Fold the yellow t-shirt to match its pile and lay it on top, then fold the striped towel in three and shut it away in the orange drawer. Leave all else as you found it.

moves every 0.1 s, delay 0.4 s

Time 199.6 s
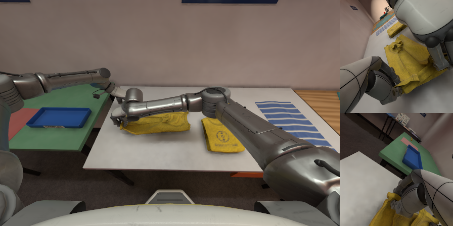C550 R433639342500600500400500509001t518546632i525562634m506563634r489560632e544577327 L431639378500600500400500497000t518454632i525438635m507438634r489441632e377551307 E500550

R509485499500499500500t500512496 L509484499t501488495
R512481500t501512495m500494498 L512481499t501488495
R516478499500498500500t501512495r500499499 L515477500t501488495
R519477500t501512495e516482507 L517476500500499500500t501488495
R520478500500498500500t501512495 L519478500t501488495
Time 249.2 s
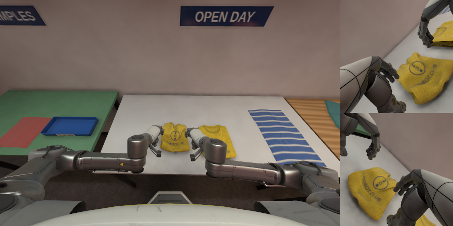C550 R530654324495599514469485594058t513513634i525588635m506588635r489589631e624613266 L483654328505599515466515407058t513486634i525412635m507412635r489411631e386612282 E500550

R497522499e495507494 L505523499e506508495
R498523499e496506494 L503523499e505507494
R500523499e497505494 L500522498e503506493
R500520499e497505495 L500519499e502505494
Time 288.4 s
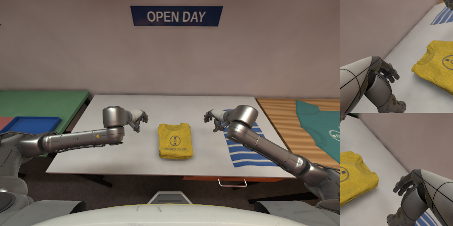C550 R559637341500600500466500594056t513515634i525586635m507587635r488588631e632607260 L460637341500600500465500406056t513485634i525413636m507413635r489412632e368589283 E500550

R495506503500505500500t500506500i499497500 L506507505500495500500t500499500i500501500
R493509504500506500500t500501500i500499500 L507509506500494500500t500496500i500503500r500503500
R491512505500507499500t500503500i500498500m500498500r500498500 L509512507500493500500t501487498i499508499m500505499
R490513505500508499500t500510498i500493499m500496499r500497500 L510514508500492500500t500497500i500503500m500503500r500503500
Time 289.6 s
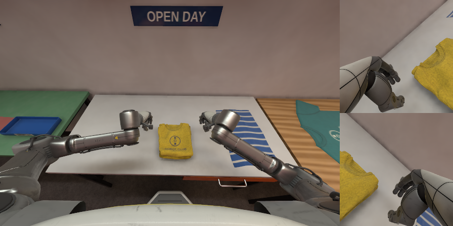C550 R552647346500600500484500599041t514523633i525580635m507582635r488583631e618619262 L467647347500600500483500401036t515473634i525422635m506419635r489419632e381603287 E500550

R494517501500508500500 L506516502500492500500t500501500
R494518501500507500500m500499500 L505516502501492500500
R493518501500507500500 L505515501501493500500
R493517501501507499500 L505515500500493500500
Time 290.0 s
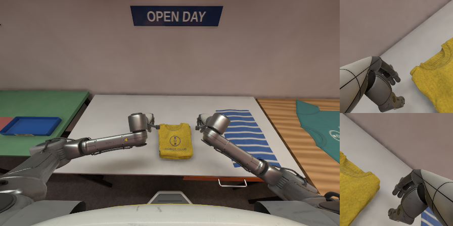C550 R548655348500600500498500600036t515526634i525577635m507579635r488580631e611625262 L470655349500600500497500400035t515474634i525424635m506422635r489423632e388609288 E500550

R493514500501505499500 L505512499500495500500
R492511499500503500500 L506508499501497500500
R493507499 L505505499
R494505499e496500503 L504503499
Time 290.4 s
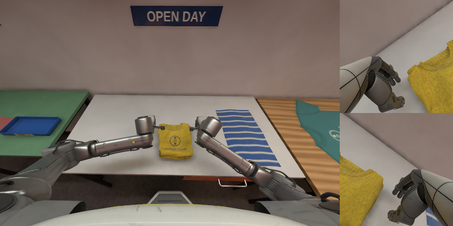C550 R546662349500600499509501600039t514523634i525578636m507578635r488579631e604630261 L473662350500600500508500400035t514475634i525424636m506423635r489423632e394614287 E500550

R496502499e499499503
hold
L500499499
hold
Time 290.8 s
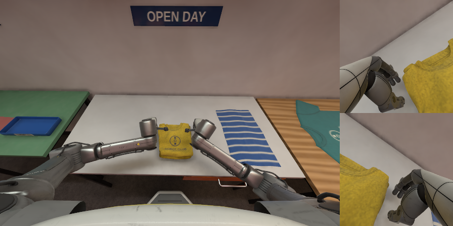C550 R543668349500600499515501599039t514523634i525578636m507578635r488579631e599632261 L475666351500600500514500401035t514475634i525424636m506423635r489423632e398618287 E500550

hold
R499499499 L501499499
R498499499 L502499499
R497499499 L503499499
R497499499 L505499499
R496499499 L506499499
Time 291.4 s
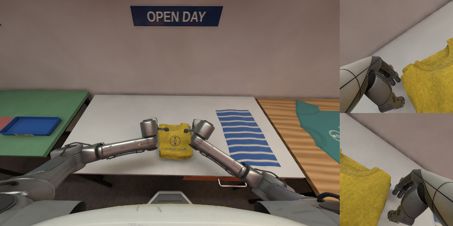C550 R542668349500600499514501599039t514523634i525578636m507578635r488579631e599632261 L476666351500600500513500401035t514475634i525424636m506423635r489423632e398618287 E500550

R495499500 L507500499
R495499500 L507500499
R495499499 L506499499e505499506
R495499498 L506499499
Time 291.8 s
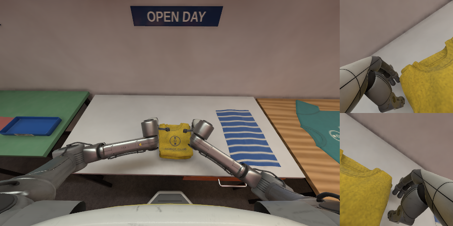C550 R540668349500600499514501599039t514523634i525578636m507578635r488579631e598633261 L477666351500600500513500401035t514475634i525424636m506423635r489423632e400618287 E500550

R495499499 L506500499
R496499499 L507501498
R497499499 L507501498
R497499499 L507501499
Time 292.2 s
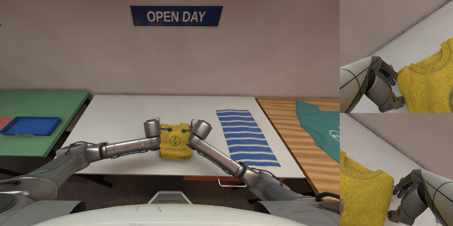C550 R538668349500600499514501599039t514523634i525578636m507578635r488579631e597633262 L480666351500600500513500401035t514475634i525424636m506423635r489423632e402619288 E500550

R497499499 L506501499
R497499499 L505501499
R497498499 L505501499
L504501499
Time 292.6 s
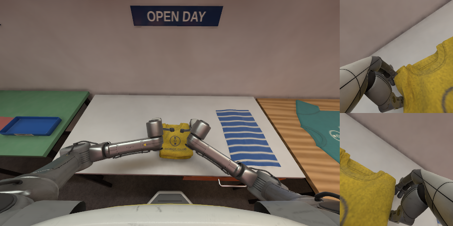C550 R537668349500600499514501599039t514523634i525578636m507578635r488579631e595633263 L483667350500600500514500401035t514475634i525424636m506423635r489423632e404619289 E500550

L503500499
hold
hold
L500500499t500500501
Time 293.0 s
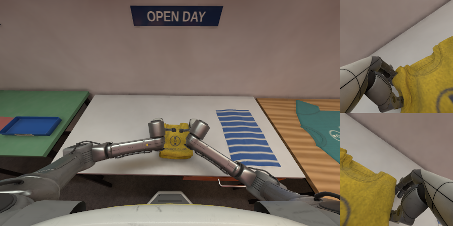C550 R536668349500600499514501599039t514523634i525578636m507578635r488579631e594634263 L485668350500600500513500401035t514475634i525424636m506423635r489423632e406620290 E500550

Li501499500
L499500499
R502500499 L496500499
R505500499 L492501499
R509499499 L487501499
R511499499 L484500499t500501499r500499500
R512497499 L483497499i499500500e486493499
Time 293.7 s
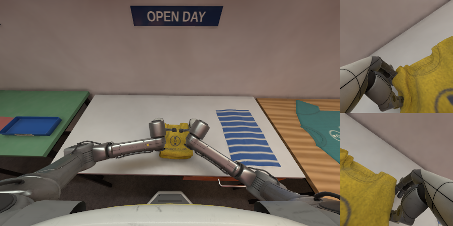C550 R536668349500600499514501599039t514523634i525578636m507578635r488579631e594634263 L486668350500600500513500401035t514475635i525423636m506423635r489423632e407620290 E500550

R512493498 L485492499
R511485498 L488484498t500501500i500499500m500499500r500499500
R510478497i500501500m500501500e511493504 L490478497t500502500i500498499m500498500r500498500
R509475496501498500500e513491506 L490476497500502501500i500498499
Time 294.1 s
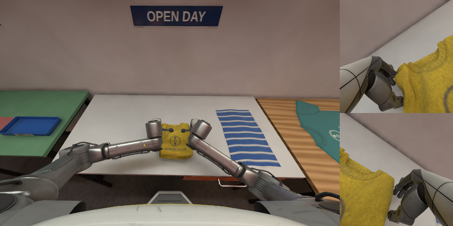C550 R538668349500600499514501599039t514523634i525578636m507578635r488579631e596633262 L482668350500600500513500401036t514475635i526423636m506423635r489423632e403620288 E500550

R509477496500496500500t500499500r500501500 L489477496499505501500i500498500m500498500
R510479496500492500500i500501500m500501500 L488478495499508500500t500501500r500499500
R511480496500489500500 L488479494500511500500t500502500i500498500m500498500r500498500
R511480494500488500500t500498500i500502500m500502500r500502500 L488480494500512500500i500499500
